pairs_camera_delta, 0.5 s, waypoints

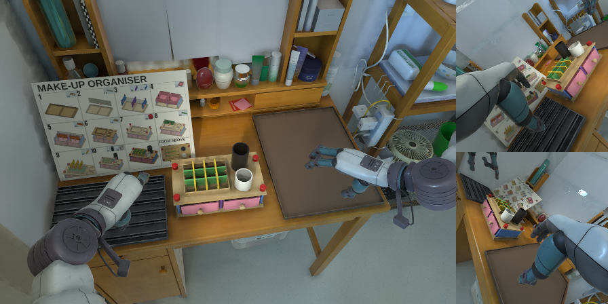R 270 67 844, -25 30 92, -73 -68 3, 100, tips 21 -2 153, 34 118 155, 9 118 155. L -227 116 769, -7 22 97, -36 91 -23, 68, tips 21 2 153, 21 -118 155, 9 -54 93. Base. Camera 1605, 4 -61 -79

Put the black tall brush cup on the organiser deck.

done
